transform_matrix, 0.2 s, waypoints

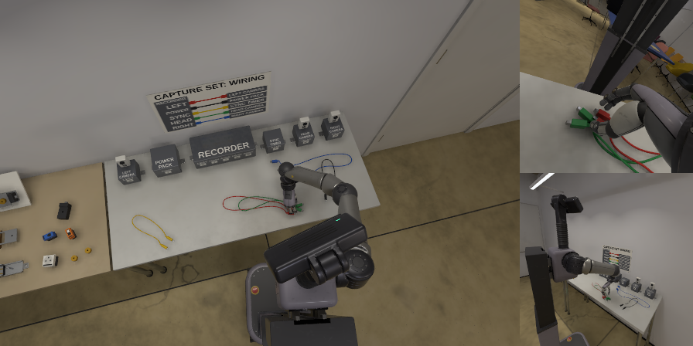R 398 -50 51, -8 -32 -95, -97 24 0, 31, tips 13 19 104, 20 61 105, 6 63 105, -9 34 56. Base. Camera -25 154 1514, 37 -3 -93, -5 -100 1
matrix: -0.224 -0.971 -0.078 0.398 -0.918 0.237 -0.317 -0.050 0.327 0.000 -0.945 0.051; gripper: 0.031; thumb: 0.013 0.019 0.104; index: 0.020 0.061 0.105; middle: 0.006 0.063 0.105; ring: -0.009 0.034 0.056
base: 0.000 0.000 0.000

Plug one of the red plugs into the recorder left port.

matrix: -0.256 -0.963 -0.090 0.389 -0.910 0.271 -0.313 -0.061 0.326 0.002 -0.945 0.037; gripper: 0.022; thumb: 0.013 0.022 0.104; index: 0.020 0.056 0.105; middle: 0.006 0.057 0.104; ring: -0.008 0.034 0.056
